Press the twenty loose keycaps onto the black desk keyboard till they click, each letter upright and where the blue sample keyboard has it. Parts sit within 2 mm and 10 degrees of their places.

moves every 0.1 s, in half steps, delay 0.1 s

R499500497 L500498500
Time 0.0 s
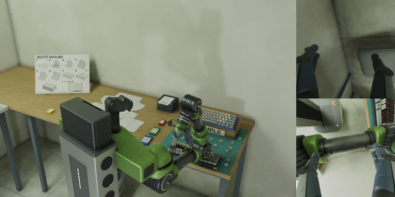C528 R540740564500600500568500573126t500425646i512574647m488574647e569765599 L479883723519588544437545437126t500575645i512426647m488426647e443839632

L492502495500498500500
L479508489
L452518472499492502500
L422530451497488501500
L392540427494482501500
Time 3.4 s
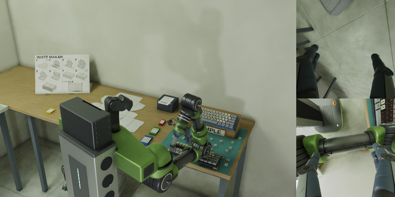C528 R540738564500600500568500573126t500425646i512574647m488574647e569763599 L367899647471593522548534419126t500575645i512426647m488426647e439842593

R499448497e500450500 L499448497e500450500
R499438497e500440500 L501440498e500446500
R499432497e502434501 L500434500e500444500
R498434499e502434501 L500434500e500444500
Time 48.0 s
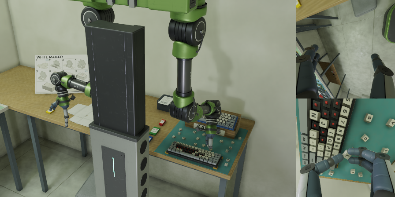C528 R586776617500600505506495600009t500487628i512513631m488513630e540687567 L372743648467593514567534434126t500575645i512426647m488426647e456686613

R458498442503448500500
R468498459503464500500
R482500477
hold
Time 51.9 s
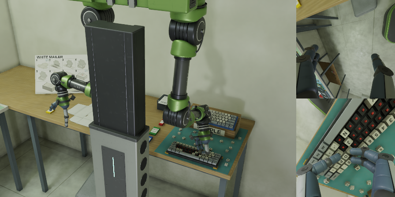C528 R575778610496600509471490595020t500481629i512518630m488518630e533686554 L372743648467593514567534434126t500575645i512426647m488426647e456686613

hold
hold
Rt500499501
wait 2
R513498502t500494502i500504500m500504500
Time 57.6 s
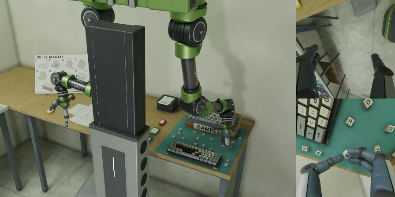C528 R607776621501600502503498600008t500487628i512513631m488513631e552686580 L372743648467593514567534434126t500575645i512426647m488426647e456686613

R371498508508578499500
R367500507510578497500
R367500510506578499500
R367500510503578502500
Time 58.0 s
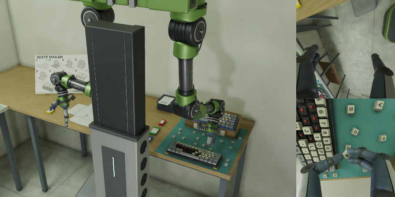C528 R587776623504600505545493589008t500487629i512513631m488512631e544687572 L372743648467593514567534434126t500575645i512426647m488426647e456686613

R369500511499578504500
R369500511499578504500
R374500510499574504500
R384500510502568504500
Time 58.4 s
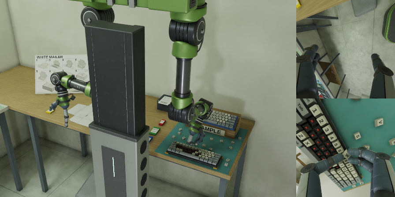C528 R566776625506600503578493562008t500487629i512513631m488512631e538687563 L372743648467593514567534434126t500575645i512426647m488426647e456686613

R406500506503554502500
R433500504503540502500
R462498502
hold
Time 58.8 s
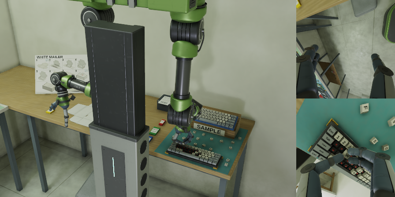C528 R550776626507600502594493534008t500487629i512513631m488512630e537686556 L372743648467593514567534434126t500575645i512426647m488426647e456686613

R494500501502504501500
hold
hold
hold
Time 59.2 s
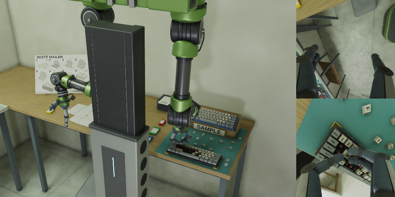C528 R548776626506600502596493529008t500487629i512513631m488512630e537686555 L372743648467593514567534434126t500575645i512426647m488426647e456686613

R501504498
R501510498
R500514500
R500516500
R500514500
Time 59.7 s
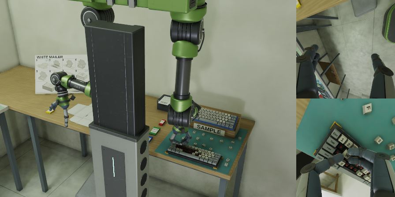C528 R548777626506600502596493529008t500487629i512513631m488512630e537686555 L372743648467593514567534434126t500575645i512426647m488426647e456686613

R500510500t500501499i500497498
Rt500501500i500499500m500499500
Rt500499500i500501500m500501500
Rt500498500i500502500m500503500
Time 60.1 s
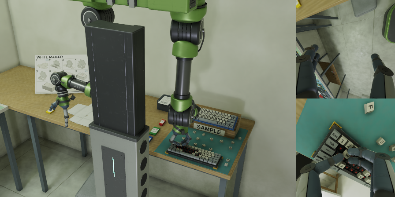C528 R548779627506600502596493529009t500487629i512513631m488512630e537686556 L372743648467593514567534434126t500575645i512426647m488426647e456686613

Rt500496500i500504500m500504500
Rt500495500i500504500m500505500
hold
hold
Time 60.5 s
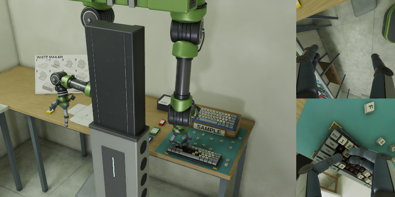C528 R548779627506600502596493529016t500483629i512516631m488516631e537686556 L372743648467593514567534434126t500575645i512426647m488426647e456686613

hold
R500494497
R500490497
hold
R500494500
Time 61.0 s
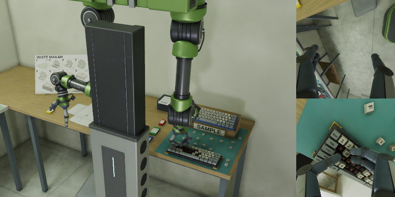C528 R547779626506600502596493529020t500481629i512518631m488518631e537686556 L372743648467593514567534434126t500575645i512426647m488426647e456686613

R500498500498500499500
R500498500
hold
hold
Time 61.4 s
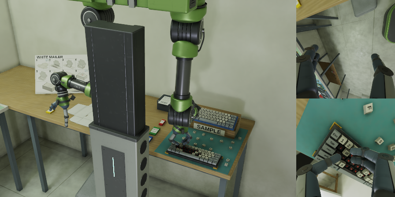C528 R547778627507600502595493529020t500481629i512518631m488518631e537686556 L372743648467593514567534434126t500575645i512426647m488426647e456686613

R509500501501500498500
R519500504502500497500
R528500506504500495500
R528502506
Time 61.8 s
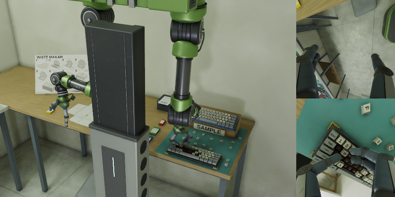C528 R549778627508600502595492529020t500481629i512518631m488518631e537686556 L372743648467593514567534434126t500575645i512426647m488426647e456686613

R519506504502500497500
R510510503
R504512501
hold
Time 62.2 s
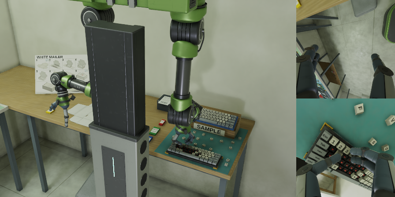C528 R552779628509600503595490529020t500481629i512518631m488518631e537686557 L372743648467593514567534434126t500575645i512426647m488426647e456686613

R501506498
Rt500499501
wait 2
R493496513500502500500t500494502i500504500m500504500
R485490531499506502500t500493502
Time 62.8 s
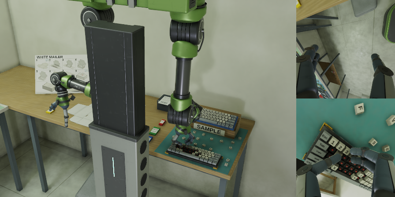C528 R552779628509600503595490529019t500482628i512518631m488518631e537686558 L372743648467593514567534434126t500575645i512426647m488426647e456686613

R471486568498512506500t500489502i500506500m500506500
R457486597496518509500
R446488619496522512500t500498500
R444492622496524512500t500501499
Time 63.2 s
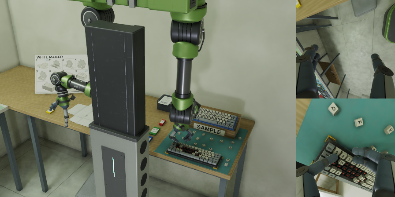C528 R549778637507600502597492524034t500472630i512523631m488523631e540687564 L372743648467593514567534434126t500575645i512426647m488426647e456686613

R453496602499520512500t500502499
R466498574500514510500
R481498540501508506500
hold
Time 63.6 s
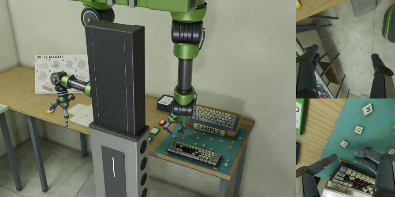C528 R541777654502600499599499512034t500473630i512524631m488525631e543686579 L372743648467593514567534434126t500575645i512426647m488426647e456686613

hold
hold
R500498500
hold
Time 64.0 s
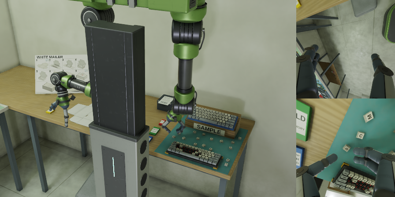C528 R539777656500600500599500511034t500473630i512524631m488525631e543686581 L372743648467593514567534434126t500575645i512426647m488426647e456686613

hold
hold
R498512499t500504500i500497500m500497500
R498526499t500502499i500498499m500498499
R498538499t500503500i500496500m500497500
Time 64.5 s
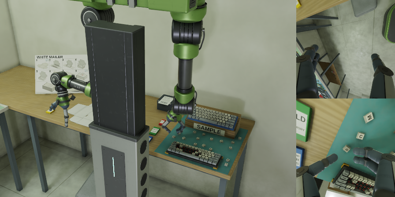C528 R539778657500600500599500511031t500475629i512523631m488524631e543686581 L372743648467593514567534434126t500575645i512426647m488426647e456686613

R498542499i500499500m500499500
R498538499t500503499i500498499m500498499
R498528499t500501500i500499500m500499500
R501516498502500501500t500502499i500498499m500498499
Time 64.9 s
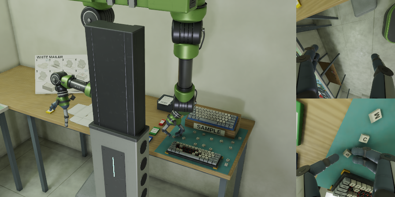C528 R539785657500600500599500511027t500477629i512521630m488522630e544685585 L372743648467593514567534434126t500575645i512426647m488426647e456686613

R500508497t500502501i500498501m500498501
Rt500501500i500499500m500499500
R500500497t500502501i500497501m500498501
Rt500505500i500495500m500495500
Ri500495500
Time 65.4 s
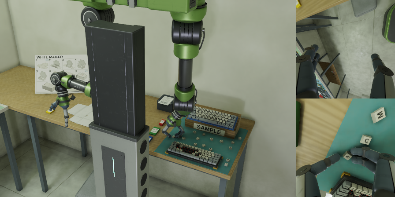C528 R539786657500600500599500511023t500479629i512519631m488520630e544685586 L372743648467593514567534434126t500575645i512426647m488426647e456686613

Rt500505500i500494500m500495500
Rt500505500i500495500m500495500
Rt500505500i500495500m500495500
Rt500501500i500497500m500498500
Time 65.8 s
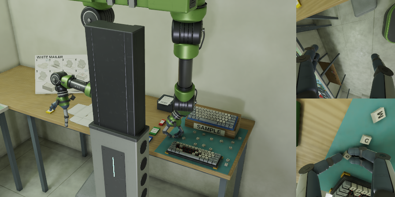C528 R539786657500600500599500511012t500485629i512513631m488514631e544685586 L372743648467593514567534434126t500575645i512426647m488426647e456686613

Rt500501499i500498499m500498499
Rt500504497i500497497m500497497
Rm500497498
Rt500505498i500496498m500496498
